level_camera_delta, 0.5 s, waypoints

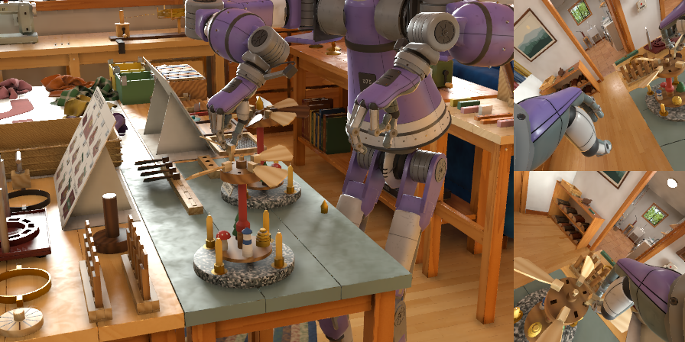R -66 433 1455, -6 100 1, -82 -4 -58, 0, tips 15 36 123, 16 57 125, 7 45 64, -10 42 56. L 204 373 1244, -2 100 0, 88 2 47, 44, tips 15 -17 124, 23 -76 125, 7 -76 125, -10 -40 66. Base. Camera 701, -1 32 95, 100 2 0

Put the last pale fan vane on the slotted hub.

R501507500499500500500t503524490i505476489r500499500 L500500500t500500500r500500500
